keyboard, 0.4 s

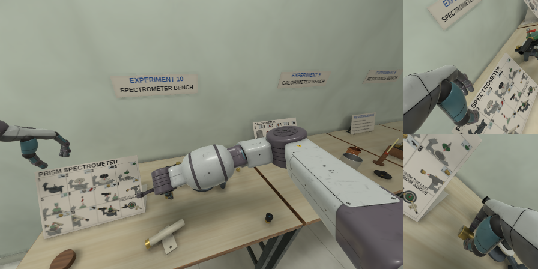R -160 602 469, 13 99 7, -27 -3 96, 10, tips 24 36 152, 24 76 154, 9 56 79. L -602 349 433, 0 100 0, -19 0 -98, 52, tips 21 -22 153, 33 -94 154, 9 -95 154. Base. Head -9 29. Camera 1555, 0 48 88, 100 0 0

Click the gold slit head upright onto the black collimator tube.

R> d2 f50 s1 k2 j1 x10 thumb 1 0 1 index 0 1 1
